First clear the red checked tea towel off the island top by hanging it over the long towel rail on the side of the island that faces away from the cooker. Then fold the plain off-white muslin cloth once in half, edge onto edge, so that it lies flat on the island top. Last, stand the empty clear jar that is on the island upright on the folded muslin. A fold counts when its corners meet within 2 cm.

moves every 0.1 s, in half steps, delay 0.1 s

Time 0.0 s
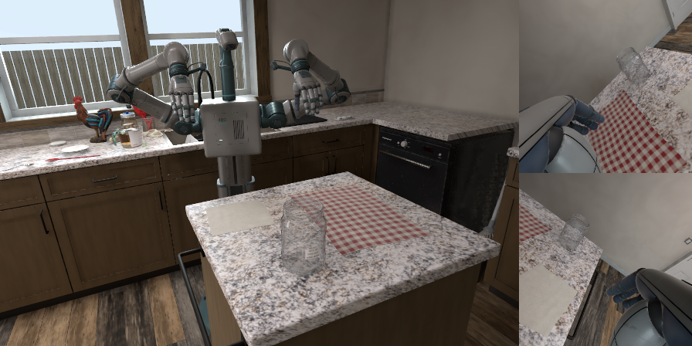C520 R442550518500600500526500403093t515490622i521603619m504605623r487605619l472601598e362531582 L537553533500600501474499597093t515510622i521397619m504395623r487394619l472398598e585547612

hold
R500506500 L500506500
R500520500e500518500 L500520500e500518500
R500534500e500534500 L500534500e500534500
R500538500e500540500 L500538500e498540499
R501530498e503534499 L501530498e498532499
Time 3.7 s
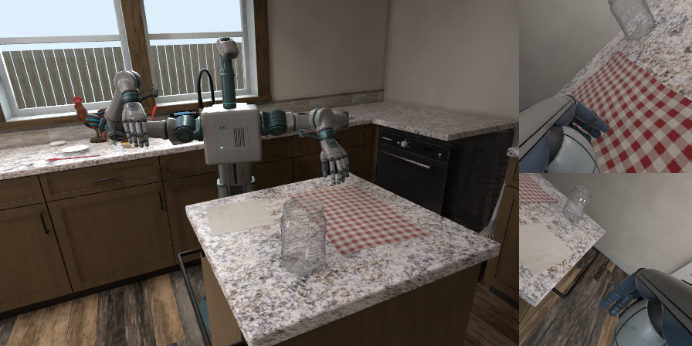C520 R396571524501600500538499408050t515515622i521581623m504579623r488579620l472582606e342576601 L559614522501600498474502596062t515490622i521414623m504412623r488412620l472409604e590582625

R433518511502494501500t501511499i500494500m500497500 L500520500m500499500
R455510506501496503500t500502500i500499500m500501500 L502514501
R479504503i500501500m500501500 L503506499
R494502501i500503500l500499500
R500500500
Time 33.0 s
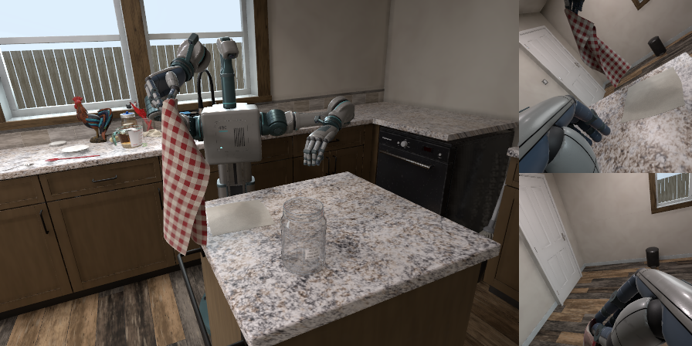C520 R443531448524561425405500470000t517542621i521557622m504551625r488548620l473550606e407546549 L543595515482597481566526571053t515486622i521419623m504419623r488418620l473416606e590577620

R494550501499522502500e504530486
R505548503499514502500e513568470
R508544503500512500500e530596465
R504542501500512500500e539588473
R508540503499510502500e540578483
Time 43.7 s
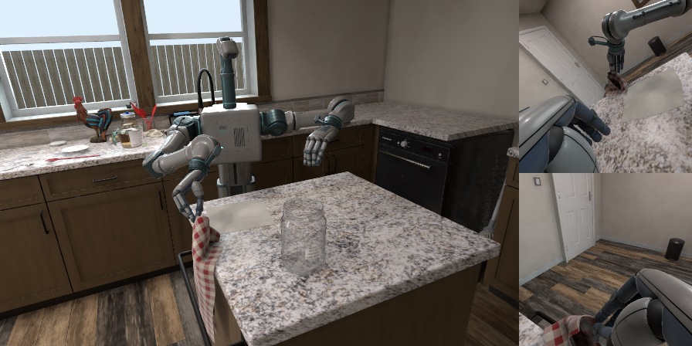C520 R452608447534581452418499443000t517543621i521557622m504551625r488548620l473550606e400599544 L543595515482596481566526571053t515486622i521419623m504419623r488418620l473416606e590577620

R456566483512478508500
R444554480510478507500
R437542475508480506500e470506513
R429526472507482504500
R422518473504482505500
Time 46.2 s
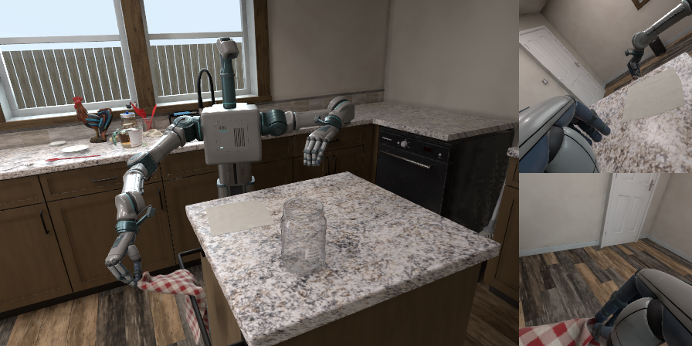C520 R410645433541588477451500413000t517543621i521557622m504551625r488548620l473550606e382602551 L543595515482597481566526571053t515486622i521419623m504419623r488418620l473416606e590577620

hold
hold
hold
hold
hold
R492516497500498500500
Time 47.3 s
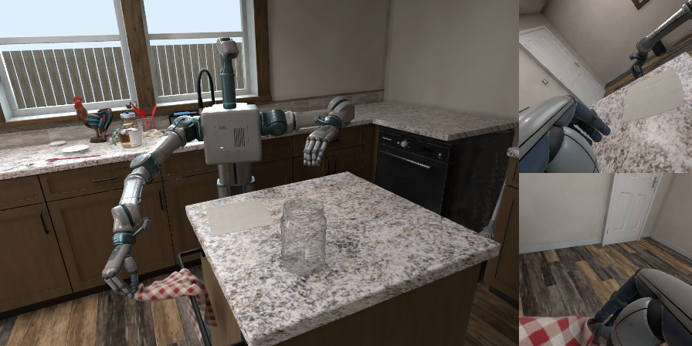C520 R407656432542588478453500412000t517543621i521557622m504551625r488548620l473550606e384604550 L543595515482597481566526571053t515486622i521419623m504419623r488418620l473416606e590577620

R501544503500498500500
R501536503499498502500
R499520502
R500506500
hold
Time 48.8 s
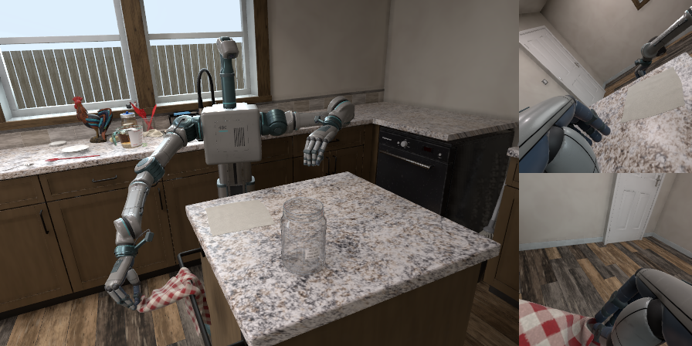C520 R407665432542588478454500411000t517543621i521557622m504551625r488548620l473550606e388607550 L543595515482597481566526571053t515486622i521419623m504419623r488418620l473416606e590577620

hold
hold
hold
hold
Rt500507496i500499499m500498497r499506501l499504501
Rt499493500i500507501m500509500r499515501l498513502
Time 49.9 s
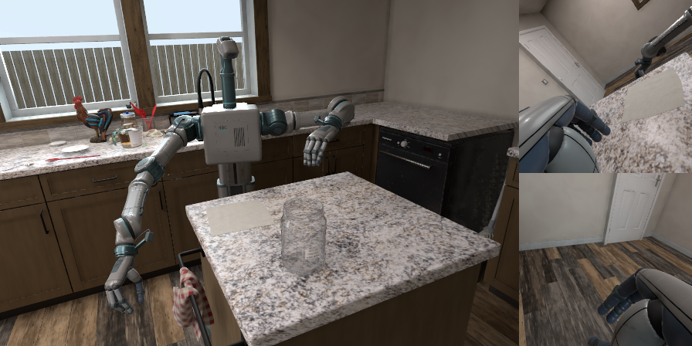C520 R407665432542588478454500411030t515525621i521571623m504570623r487570620l472569608e388607550 L543595515482597481566526571053t515486622i521419623m504419623r488418620l473416606e590577620

hold
hold
hold
hold
hold
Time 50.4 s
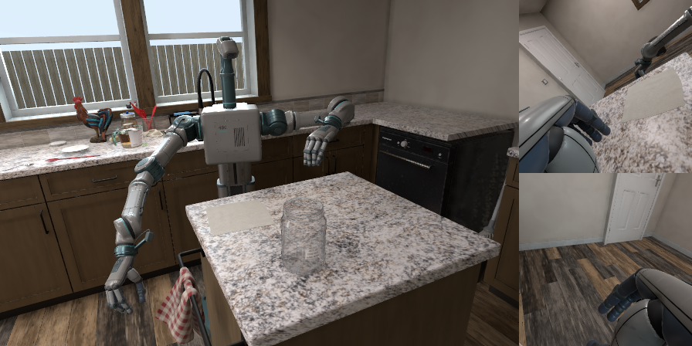C520 R407665432542588478454500411033t515523622i521572623m504571623r488572619l472574608e388607550 L543595515482597481566526571053t515486622i521419623m504419623r488418620l473416606e590577620

hold
hold
hold
hold
hold
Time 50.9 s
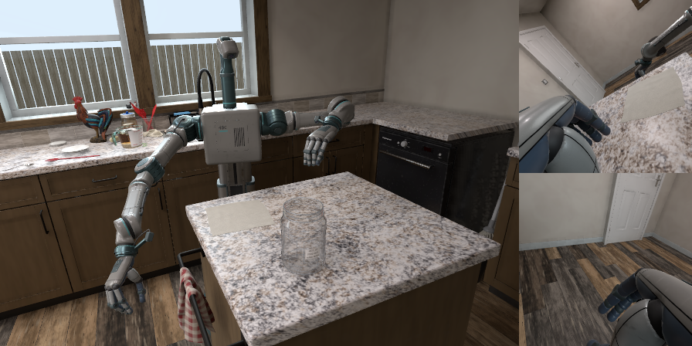C520 R407665432542588478454500411033t515523622i521572623m504571623r488572619l472574608e388607550 L543595515482597481566526571053t515486622i521419623m504419623r488418620l473416606e590577620

hold
hold
hold
hold
hold
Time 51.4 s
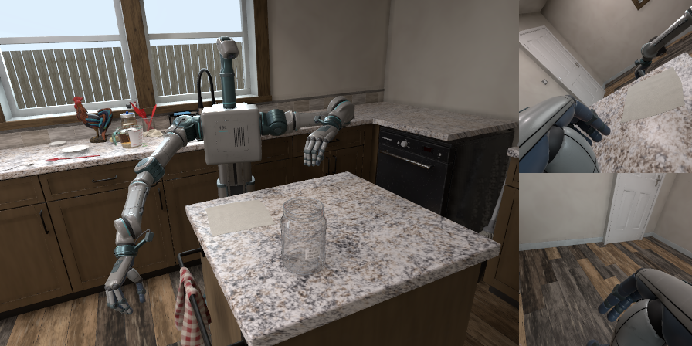C520 R407665432542588478454500411033t515523622i521572623m504571623r488572619l472574608e388607550 L543595515482597481566526571053t515486622i521419623m504419623r488418620l473416606e590577620

hold
hold
hold
hold
hold
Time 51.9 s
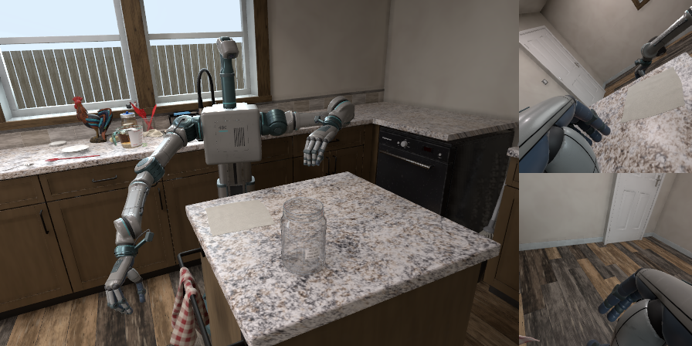C520 R407665432542588478454500411033t515523622i521572623m504571623r488572619l472574608e388607550 L543595515482597481566526571053t515486622i521419623m504419623r488418620l473416606e590577620

hold
hold
hold
hold
hold
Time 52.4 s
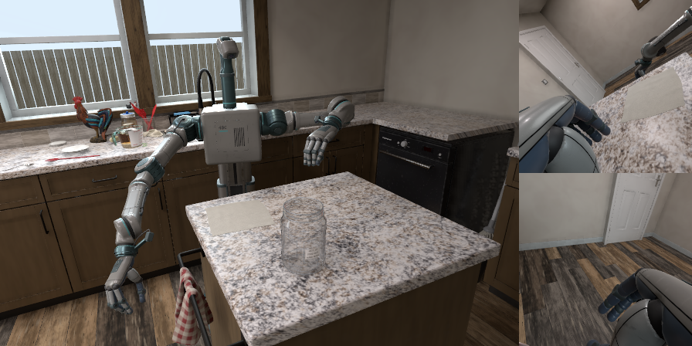C520 R407665432542588478454500411033t515523622i521572623m504571623r488572619l472574608e388607550 L543595515482597481566526571053t515486622i521419623m504419623r488418620l473416606e590577620

hold
hold
hold
R500496500
R501480503501496503500t500490500i500510500m500510500r500510500l500508499
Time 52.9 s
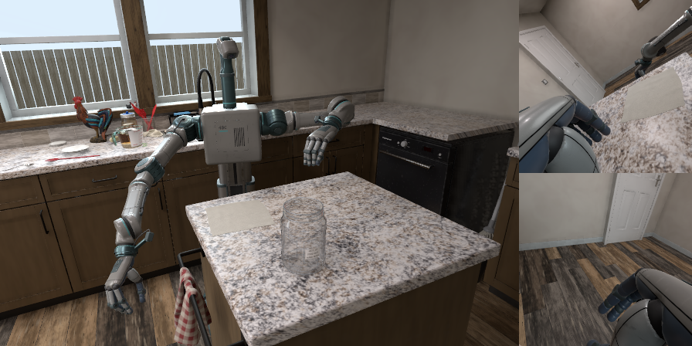C520 R407665432542588478454500411033t515523622i521572623m504571623r488572619l472574608e388607550 L543595515482597481566526571053t515486622i521419623m504419623r488418620l473416606e590577620

R498458506501490506500
R496430509500484507500l500508498
R497408512502480508500e462476513 L498500499
R497396515502478511500e468474508 L489502495501494498500
R499396516501478513500 L476504489504486498500
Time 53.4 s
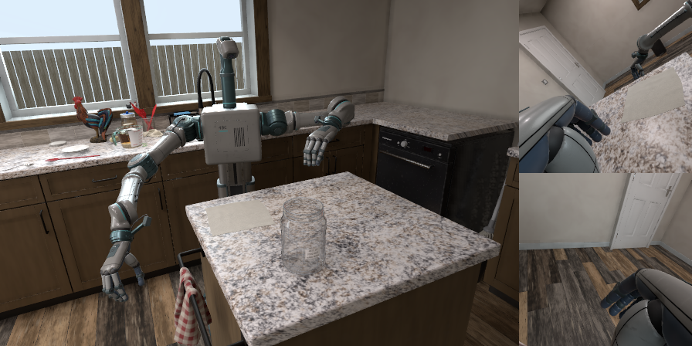C520 R406650434539591483464498407052t515514622i521581623m504581623r488581619l472583606e381603552 L543595515482596481566526571053t515486622i521419623m504419623r488418620l473416606e590577620

R502392518501476513500 L461506483507478497500
R511396524503474514500 L449508479509470497500
R524402533503472514500e486468500 L443508477511468495500
R540412541503470514500e488476504 L440506475509466497500
R557428552502470516500e486482507 L441508473509464497500
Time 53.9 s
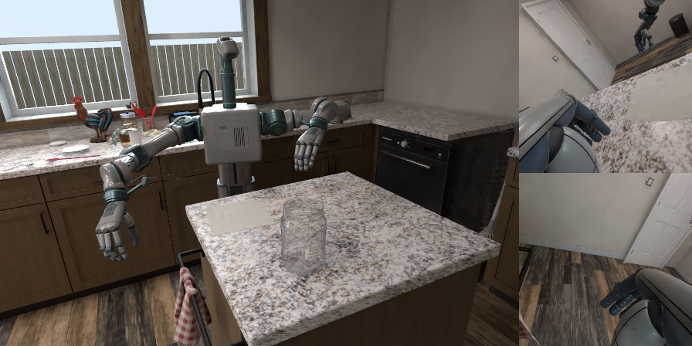C520 R408622441529595491487495401053t515513622i521582623m504581623r488582619l472583606e374593553 L532597510489598485549518585053t515486622i521419623m504419623r488418620l473416606e588568614

R570440558502470516500e489484505 L441510473509466497500
R576456562503470517500e494486501 L438508474509466497500
R582464564502470516500e499488497 L438510474511464498500
R585470564503472514500e502486497 L438514474511464498500
R587472565503472514500e508484491 L437520472509466497500
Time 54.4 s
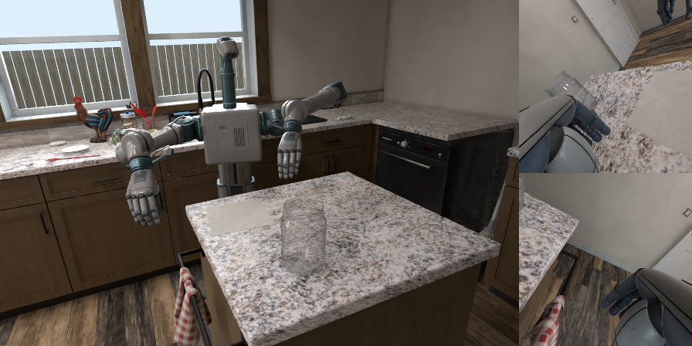C520 R426607458515599498516495401053t515513622i521582623m504581623r488582619l472583606e371589554 L516600503496600493518508598053t515486622i521419623m504419623r488418620l473416606e577546599

R585478564503474514500e515490488 L439530472509470497500
R583490562503476514500e519492486 L444542475508476498500
R581512556502478511500e522502486 L452550478504482498500
R574534547502484508500 L463556483501488498500
R565552536502490504500 L472550488500494500500
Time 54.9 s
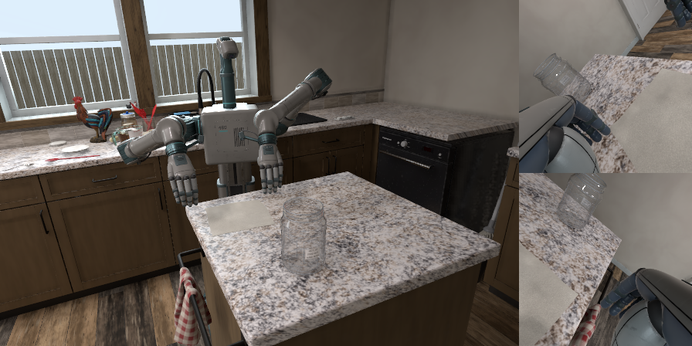C520 R448604476502600501539500408053t515513622i521582623m504581623r488582619l472583606e375587552 L501610496500600501493499600053t515486622i521419623m504419623r488418620l473416606e556534582

R552562527502494501500 L483540493
R537556517e511528498 L492522497500500500500
R522542510 L497508501
R511522505500500500500
hold
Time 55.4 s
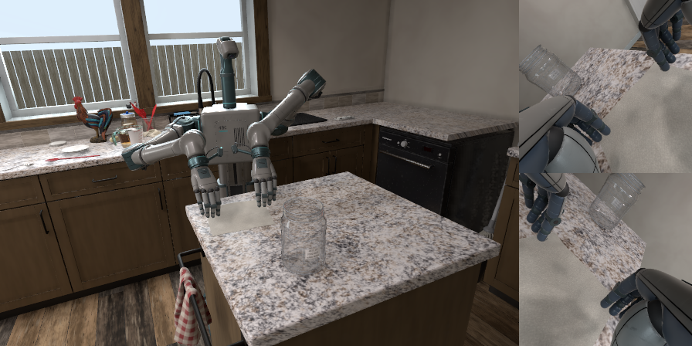C520 R460618483500600501544502410053t515513622i521582623m504581623r488582619l472583606e378593551 L496618494500600501490499599053t515486622i521419623m504419623r488418620l473416606e551535577

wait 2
R500500500
R500502500 L501502498
R501512503 L501512498
R504524505 L500522500
R504528505 L500528500
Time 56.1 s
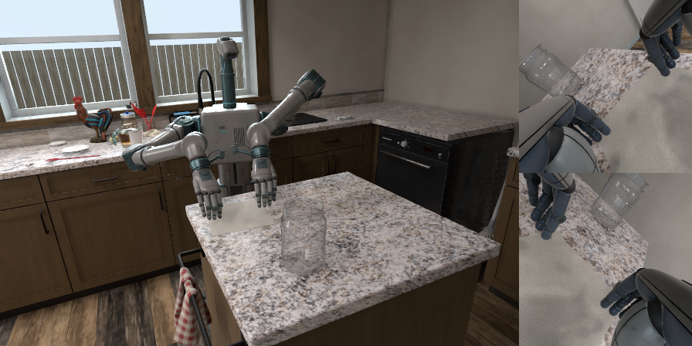C520 R460620483499600501544502410053t515513622i521582623m504581623r488582619l472583606e378593551 L497619494500600501490499599053t515486622i521419623m504419623r488418620l473416606e551535576

R504526505 L501530498
R502516504 L503530499
L502524501
R500504500 L500516500
L500506500
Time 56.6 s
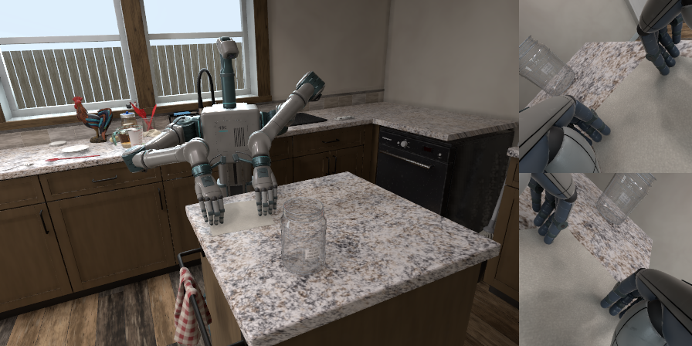C520 R461625484500600501544501410053t515513622i521582623m504581623r488582619l472583606e378595551 L497627494500600501490499600053t515486622i521419623m504419623r488418620l473416606e549537574

hold
Rm501501500
hold
R498506499 Lm500500501
R498508499 L501504498
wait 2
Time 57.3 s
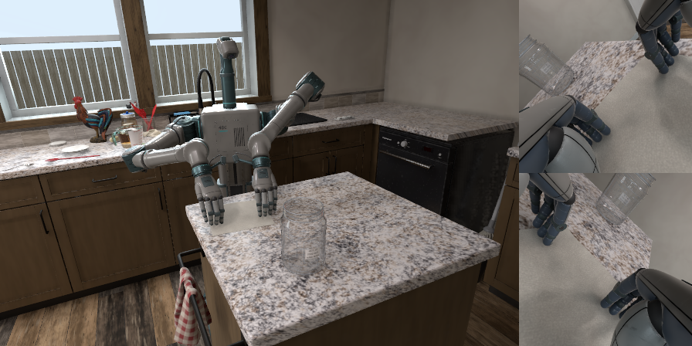C520 R461625484500600501544501410053t515513622i521582623m504582623r488582619l472583606e377595551 L497627494500600501490499600053t515486622i521419623m504419623r488418620l473416606e549537573

Rt500505500i500496500m500496500r500495500l500495501 Lt500496500i500504500m500505500r500505500l500505501
hold
Ri500496500m500495500r500495500 Lm500505500r500505500
Ri500496500m500496500r500495500l500497501 Lt500497500i500504500m500505500r500505500l500503501
Ri500495500m500496501r500495500l500495501 Li500505500m500505500r500506500l500503501
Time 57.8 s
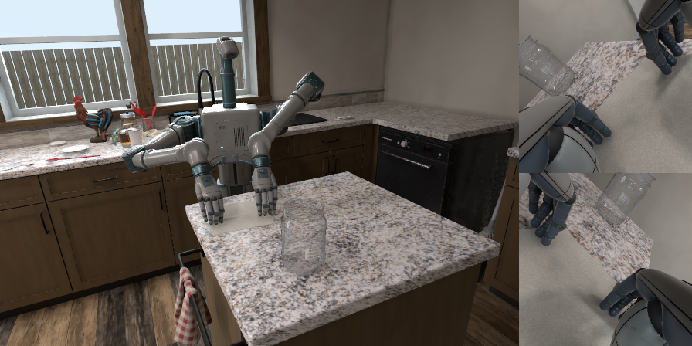C520 R461625484500600501544501410046t515517622i521578623m504578622r488577619l472579607e377595551 L497627494500600501490499600045t515483622i521422623m504423623r488423620l473421607e549537573

Rt500502500i500494500m500496501r500495500l500490501 Lt500498500i500506500m500505500r500506500l500508501
Rt500503500i500494500m500496501r500495500l500495500 Lt500497500i500506500m500505500r500506500l500505501
Rt500505500i500494500m500495500r500496500l500496500 Lt500496500i500506500m500505500r500506500l500505500
Rt500505500i500494500m500495500r500496500l500497500 Lt500496500i500506500m500505500r500506500
Rt500505500i500494500m500495500r500496500l500494500 Lt500495500i500506500m500505500r500506500l500503500
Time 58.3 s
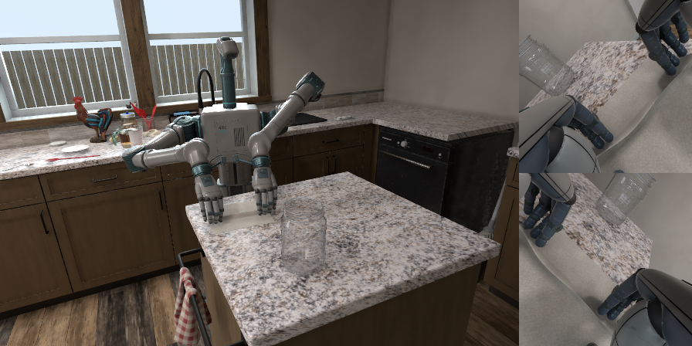C520 R461625484500600501544501410035t515521622i521569623m504573623r488569619l472571608e377595551 L497627494500600501490499600034t515480622i521431623m504431623r488433620l473429608e549537573

Rt500505500i500494500m500495500r500496500 Lt500495500i500507499m500505500r500506500l500505500
R499508497t500506500i500494499m499495500r500496500l500495500 Lt500495500i500506499m500505500r500506500l500506500
Rt500506500i500494499m499495500r500496500l500495500 Lt500495500i500505499m500505500r500506500
Rt500506499m500496500r500496500 Lt500495500i500502500m499504500r500506500l500505500
Rt500506500m500496501r500496500l500495500 Lt500495500m499504500r500506500l500505500
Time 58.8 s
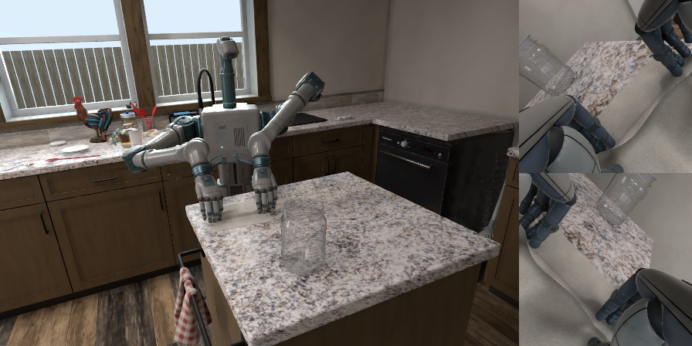C520 R461625485500600501544501410020t515527622i521560622m504565623r488563619l472562608e378595551 L497627494500600501490499600019t515473622i521440622m505438623r488442620l473435608e549537573

Rt500506500i500496499m500496500r500496500l500495500 Lt500495500i500501500m500504500r500506500
Ri500496499m500496500r500496500l501495499 Lt500495500i500503499m500504500r500506499l500505500
Rt500505500i500496499m500495500r500496500l501495499 Lt500495500i500504499m500504500r500506499l500505500
Rt500505500i500497499r500496500 Lt500495500m500504500l500505499
Rt500505500i500497499m500496500r500495500l500499500 Lt500495500i500498501m500504500r500502500l500505499
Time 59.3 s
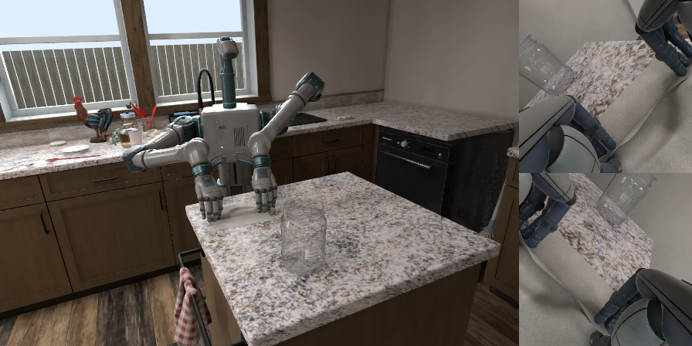C520 R461625485500600501544501410007t515534622i521555621m504558623r488557619l473555607e378595551 L497627495500600501490499600008t515467622i521444621m504444623r488451619l473443607e549537573

Rt500505500i500497499m500496500r500495500 Lt500495500m500504500
Rt500505500i500499500m500496500r500495500 Lt500495500i500501500m500504500l499500500
Rt500506500m500495500r500495500l500498500 Lt500495500i500503499m500504500l500499500
Rt500506500i500498500m500495500r500496500l500496499 Lt500495500i500504499m500505500
Rt500502499i500496499m500494500 Lt500495500i500503499
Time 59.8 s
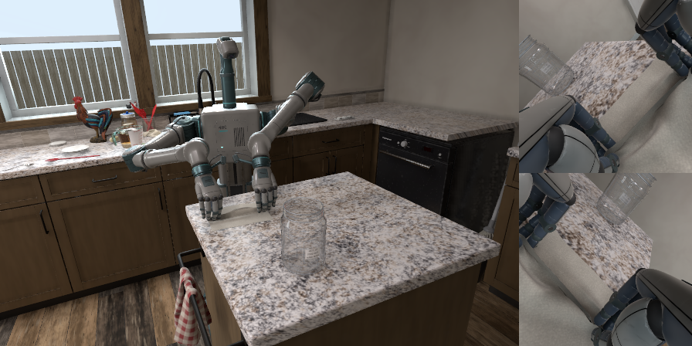C520 R461624485500600501544501410000t515538623i521553621m504553623r488549619l472554607e378595551 L497627495500600501490499600000t515460622i521444621m504449623r488452619l472446607e549537573

Rl500497499 Lt500494500i500501500l500499501
Rt501507498i500499500m500498499 Lt500498499i500502499m500501499l500494501
Rt501514496i500497499m500498498 Li500501500
Rt502519493i499494498m500497497 Li500502500
Rt502519492i499493497m500495497 Li500496501
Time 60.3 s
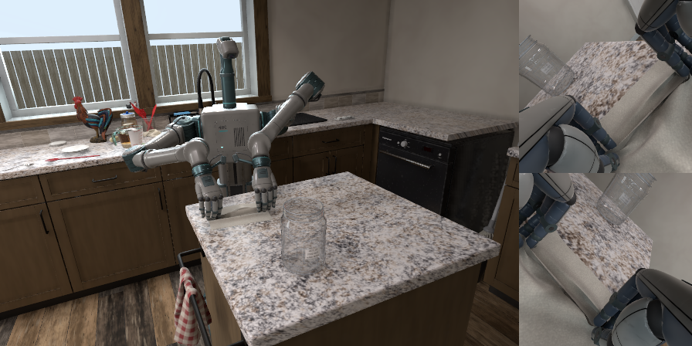C520 R461624485500600501544501410000t515540623i522552620m504551623r488548619l472550606e378595551 L497627495500600501490499600000t515460623i521445621m504450623r488452619l473440608e549537574

Li500503499
Rm501495498 Li500504499
Li500504499
Lt500499500
Li500504499
hold
Li500504499
Li500505498
Lt500496498i500502499l500502500
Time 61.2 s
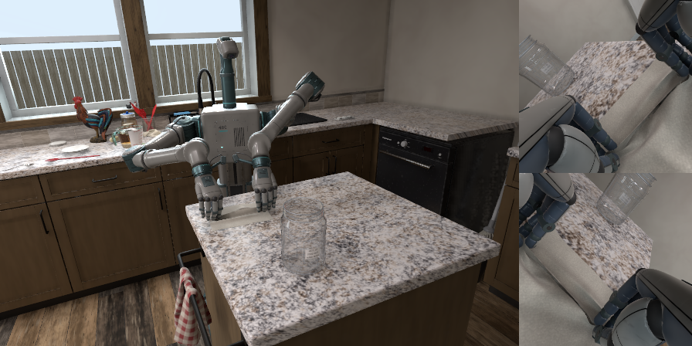C520 R461625485500600501544501410000t515541622i521553620m504550623r488548619l472550606e378595551 L497627494500600501490499600000t516460623i521447621m504450623r488452619l473440608e549537573

Lt500490496i499505498m501503498
Lt501485494i499508498m501505498l500503500
Lt501483493i499509497
Lm500505498
hold
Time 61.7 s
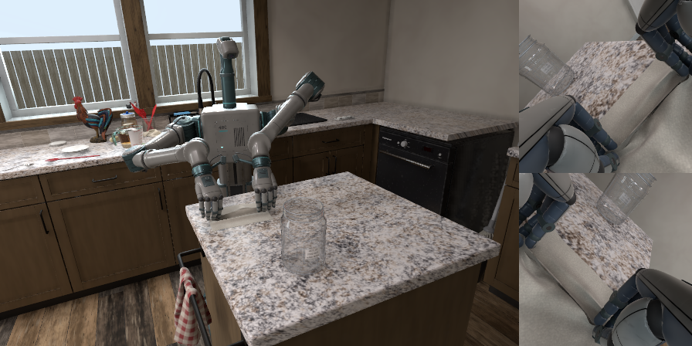C520 R461625485500600501544501410000t515541622i521553620m504550623r488548619l472550606e378595551 L497627494500600501490499600000t516460622i522447621m504450623r488452619l473443607e549537573

hold
Ll500501500
hold
R499498497 L501496498
R499486497e500500500 L501484498
R499472497e505496496 L500470500m501505498l500501500
R500466500 L501464503
R499466502 L501466503
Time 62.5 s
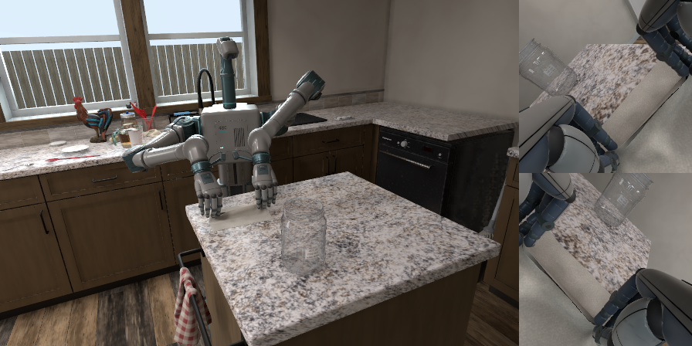C520 R461621484499600502544502410000t515542622i521553620m504550623r488548619l472550606e378594551 L497623494500600501490499599000t516460622i522447621m504450623r488452619l472444607e550536575

R501474503 L500474500
R501486498 L499486497l500501500e505500503
hold
hold
hold
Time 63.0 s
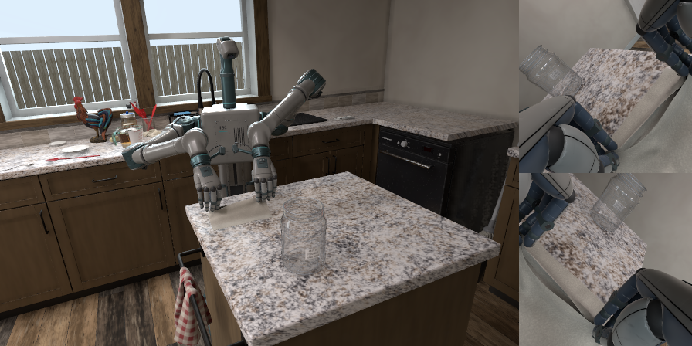C520 R461616484499600502544502410000t515542622i521553620m504550623r488548619l472550606e379592550 L497618494500600501490499599000t516460622i522447621m504450623r488452619l472445607e551534577

Ll500501500
hold
hold
Ll500501500
hold
hold
Ll500501500
hold
hold
Ll500501500
hold
hold
hold
Ll500501500
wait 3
Ll501501500
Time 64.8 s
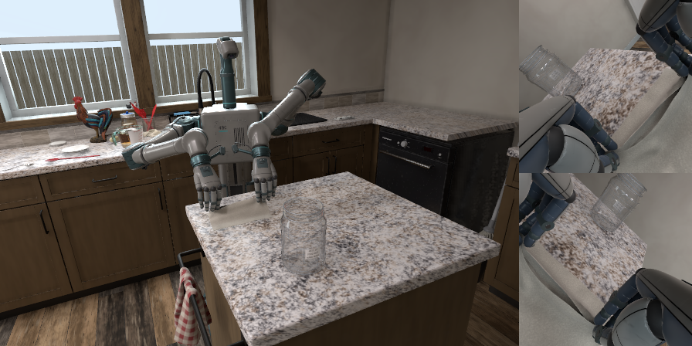C520 R461616484499600502544502410000t515542622i521553620m504550623r488548619l472550606e379592550 L497618494500600501490499599000t516460622i522447621m504450623r488452619l473450606e551534577

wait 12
R498480503 L499480504
R498456506 L499458509
R497434515e499476497 L497436515
R497430519e499472497 L495428518
Re498482499 L497460512
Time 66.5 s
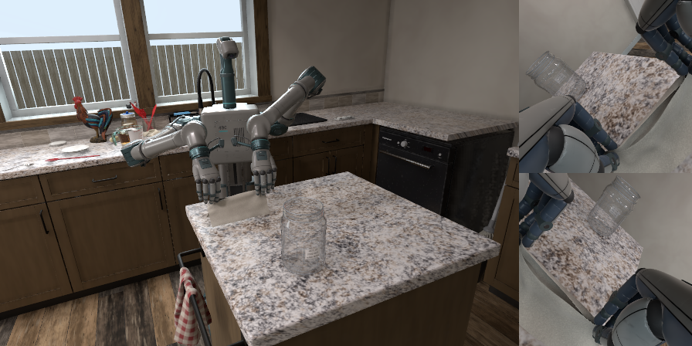C520 R461608486500600501544501410000t515542622i521553620m504550623r488548619l472550606e378588550 L497610496500600501490499599000t516460622i522447621m504450623r488452619l473450606e551531581

R499500497 L500502500
R504532479 L504532479
R507546468 L508544467
R510548463e519526493 L510548463e496526466
R511544462e522526493 L511544462
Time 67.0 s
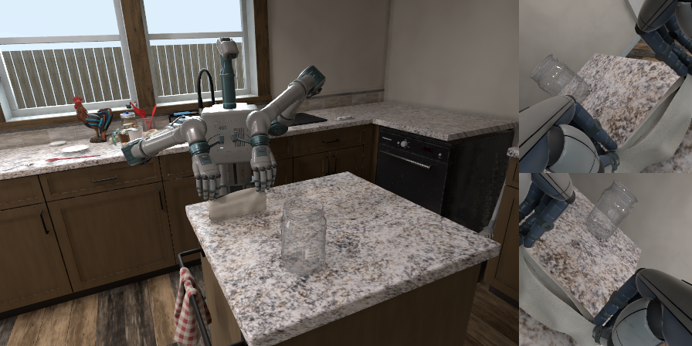C520 R461608484499600502544502410000t515542622i521553620m504550623r488548619l472550606e380587549 L497610494500600501490499599000t516460622i522447621m504450623r488452619l473450606e551532580

R511542462e522520493 L513540458
R509538461e525516490 L510538459
R509534461 L509534461
R510530463 L511530462
R509526468 L510526466
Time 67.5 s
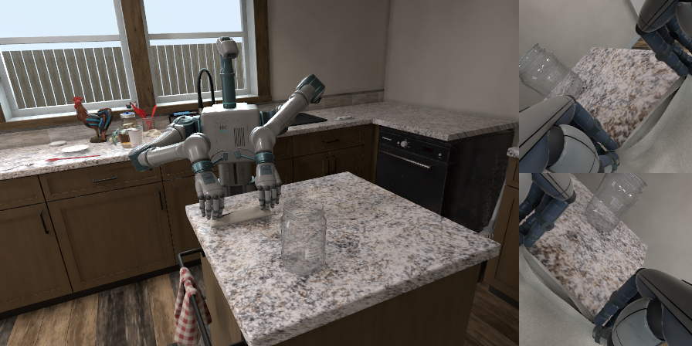C520 R464619473499600502544502410000t515542622i521553620m504550623r488548619l472550606e387592546 L500621483500600502490498600000t516460622i522447621m504450623r488452619l473450606e549540571

R507522471 L507520471
R504512483 L504510483
R501504496 L501504496
R500500500
hold
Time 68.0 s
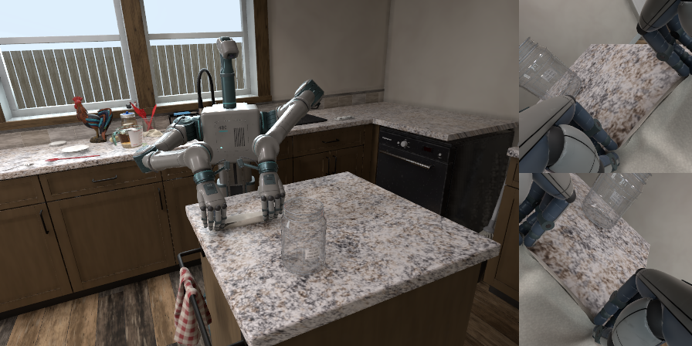C520 R466624467499600502544502410000t515542622i521553620m504550623r488548619l472550606e391593545 L502626477500600501490499600000t516460622i522447621m504450623r488452619l473450606e547543567

hold
R501502498m500496498l501499500 L502500497t501484493i499508497r500499500l499499500
R501502496t501506497i500501500m500505500r499508502l498506502 L502500494t500498499i500495501m499491502r498486504l495488502
R504500486t500485500i500518503m499522502r499523503l497521502 L503500488t499528504i500469503m499464504r498467505l494468501
R507500476t500471501i501530503m500533501r499533501l499535499e524502492 L506500480t499546501i500455500m500448500r497448500l499454494
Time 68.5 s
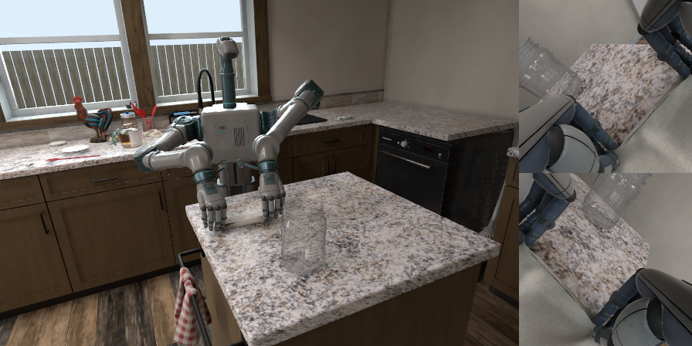C520 R466624467500600502544502410000t515542622i521553620m504551623r487549620l472550606e391593545 L502626476500600501490499600000t516459622i522446621m504449624r487449620l471448607e547544567

R508500467t500467502i500526502m500525500r500529498 L507502471t500545499i499462498r501462498l502465493
R510500463t500478500i500517500m501512498r501517498l502516497 L509502465t500530496i499477496r503479497
R510496459m500506498r501507498l502506498 L510500463t502513497i500489497m501491497r503489497l503492496
R508492462t500498499m500504499 L510494466t501505499m500496499r501493498l502494497
R498464474 L508470474t501502499e500510493
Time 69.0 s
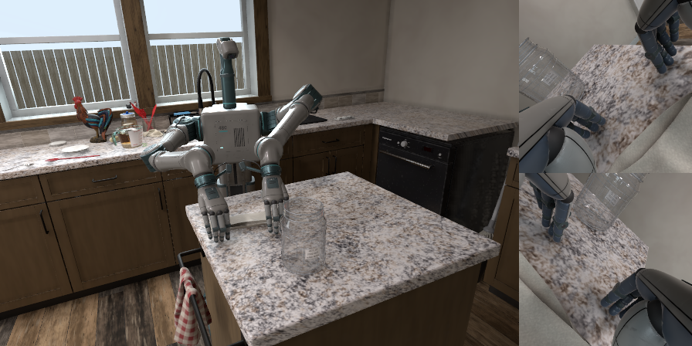C520 R469624458500600502544502410058t515510623i521584623m504582623r487584620l472585605e400592542 L504626469500600501490499600093t515509623i521399620m504397624r488399621l471403601e545548563

R483434489l500501500e505474496 L505444484499498502500t499500500e505498503
R467424514e471478505 L512424493497496505500
R450430536e442486512 L519414496493492510500t499500500
R438446557500504500500e418496522 L533424490491486518500
R433466573500504500500e403502534 L543442485489482524500
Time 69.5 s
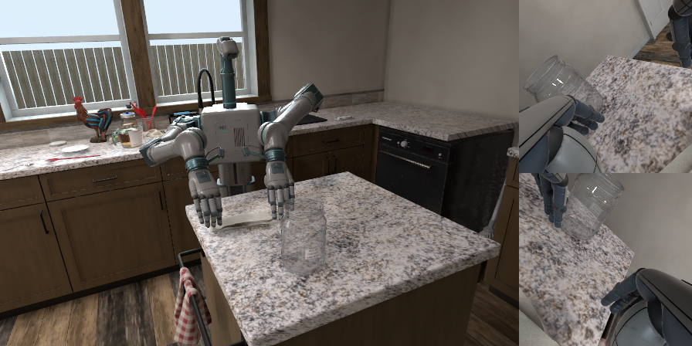C520 R462608458500600501544501410060t515510622i521585623m504585623r487585619l472587605e397586542 L508610464496600499487501599093t516510622i522396619m504395623r488395620l472399598e547546565

R429474578500504500500e402504543 L550454483486480524500
R427472581e408500549 L550462483486480524500
R427474581503502499500e418496551 L547466483486480524500
R427472581503504499500e425492556 L550464483485480526500
R427474581 L550466483485480526500
